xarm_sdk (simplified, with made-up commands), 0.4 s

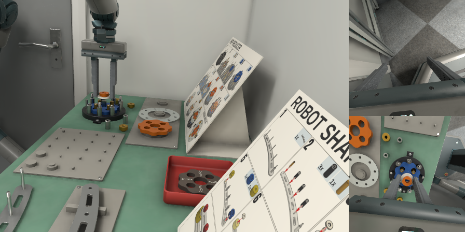R 480 100 920, 0 -1 -100, -100 0 0, 41. L 287 191 298, 44 -10 -89, -20 -98 1, 128. Camera 728 -851 1218, -2 94 -35, 100 5 8
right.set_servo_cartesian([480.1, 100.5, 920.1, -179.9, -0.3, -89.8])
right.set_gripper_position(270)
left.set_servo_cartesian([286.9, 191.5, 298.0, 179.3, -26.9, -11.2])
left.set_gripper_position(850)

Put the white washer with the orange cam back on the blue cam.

right.set_servo_cartesian([479.7, 101.0, 903.7, -180.0, 0.2, -89.8])
right.set_gripper_position(205)
left.set_servo_cartesian([286.9, 191.5, 297.9, 179.4, -27.0, -11.3])
